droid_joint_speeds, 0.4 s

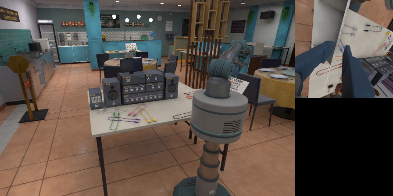R joints 50 69 36 16 100 -57, 507 -471 1103, -6 50 -87, -9 86 50, 25. Torso joints 345. Base. Camera -973 705 1511, 91 -20 -36, -22 -98 -1

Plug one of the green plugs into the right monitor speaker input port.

[-0.05, -0.18, 0.27, 0.01, -0.10, 0.02, 0.69, 0.000, 0.000, 0.000, 0.000]
